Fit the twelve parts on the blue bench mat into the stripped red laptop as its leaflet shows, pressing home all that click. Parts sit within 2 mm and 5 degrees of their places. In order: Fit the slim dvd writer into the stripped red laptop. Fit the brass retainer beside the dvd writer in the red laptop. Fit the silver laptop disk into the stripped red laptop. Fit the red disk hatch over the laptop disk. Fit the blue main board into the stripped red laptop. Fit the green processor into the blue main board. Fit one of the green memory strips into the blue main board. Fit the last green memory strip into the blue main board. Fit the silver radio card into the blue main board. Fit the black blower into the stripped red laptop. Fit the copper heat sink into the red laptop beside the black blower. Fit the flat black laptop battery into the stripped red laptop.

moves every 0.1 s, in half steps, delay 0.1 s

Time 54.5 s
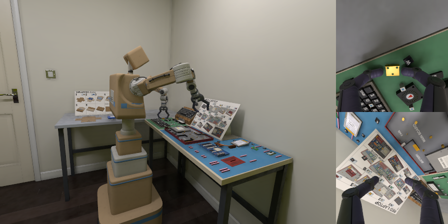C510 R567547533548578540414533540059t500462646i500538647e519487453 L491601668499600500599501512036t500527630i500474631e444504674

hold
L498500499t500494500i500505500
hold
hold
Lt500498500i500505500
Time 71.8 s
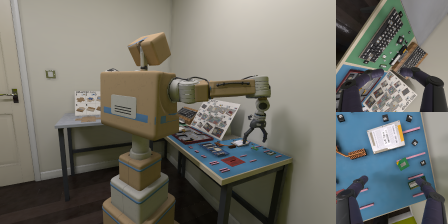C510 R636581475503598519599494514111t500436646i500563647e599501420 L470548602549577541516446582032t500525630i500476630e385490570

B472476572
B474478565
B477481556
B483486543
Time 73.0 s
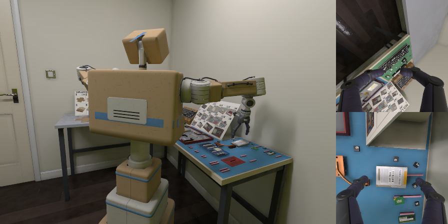C510 R628581502498598520591494541111t500436646i500563647e608501440 L433548577535577553493446584032t500525630i500476630e359490518

R515502458500508500500
R510506469
R504508488500502500500
R500508500
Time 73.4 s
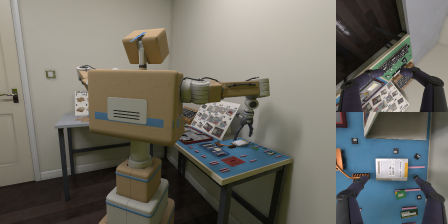C510 R631582496499598520593494537111t500436646i500563647e609502435 L434548577535577553493446584032t500525630i500476630e359490518

R498506501
R497504499
R499502498
R499502498
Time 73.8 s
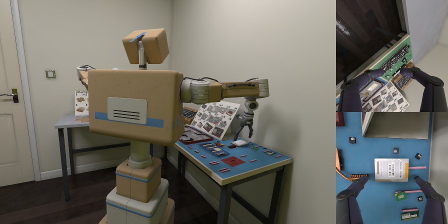C510 R631584496499598519593494537111t500436646i500563647e609503435 L434548577535577553493446584032t500525630i500476630e359490518

R497502499
hold
hold
hold
R496502501
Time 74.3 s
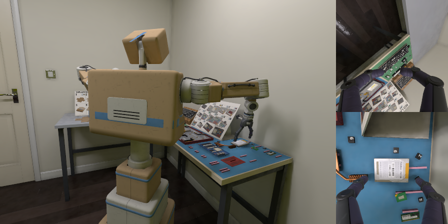C510 R631585496499598519593494537111t500436646i500563647e609503436 L434548577535577553493446584032t500525630i500476630e359490518

R495510504501498497500
R493520509503496497500
R490526512503494497500
R493524509
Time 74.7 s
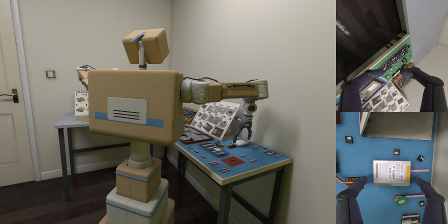C510 R630588498500598521592492539111t500436646i500563647e609505436 L433548577535577553493446584032t500525630i500476630e359490518

R496516501
R499510498
R499506498
hold
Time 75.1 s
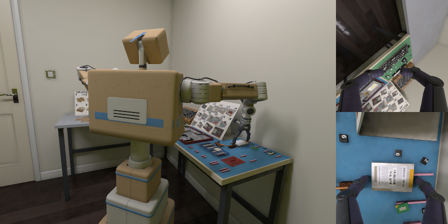C510 R629592499500598521591492540111t500436646i500563647e609507437 L434548577535577553493446584032t500525630i500476630e359490518

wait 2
Rt500505500i500495500
hold
Ri500495500
Rt500502500i500495500
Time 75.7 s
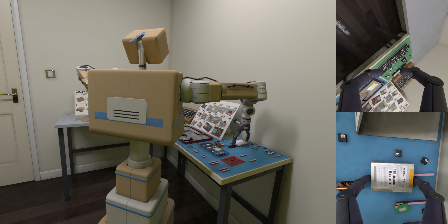C510 R629593499500598521591492540102t500441646i500559647e609507437 L434548577535577553493446584032t500525630i500476630e359490518

Rt500502500i500495500
Rt500497500i500495500
Rt500499500i500499500
Rt500504501i500493501
Rt500510501i500486501
